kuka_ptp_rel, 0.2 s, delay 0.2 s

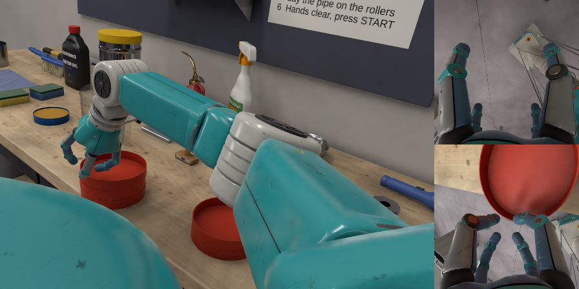R joints 75 21 -56 54 73 -64 -140, 650 -40 997, 34 36 -87, -94 2 -35, 31, tips 0 -23 123, 22 0 123, 0 22 123, -22 0 123. L joints 94 44 -61 107 -76 101 -5, 385 99 1152, 0 0 -100, 0 -100 0, 126, tips 0 73 123, 73 0 123, 0 -73 123, -73 0 123. Torso joints 506. Camera 23 -197 1348, 90 -13 -42, -9 -99 11

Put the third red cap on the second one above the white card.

R: PTP_REL {A1 0.18, A2 6.19, A3 -0.02, A4 11.98, A5 1.09, A6 -3.15, A7 6.73}
R: GRIP(65.8)
L: PTP_REL {A1 0.03, A2 0.07, A3 0.06, A4 -0.01, A5 0.07, A6 0.04, A7 -0.04}
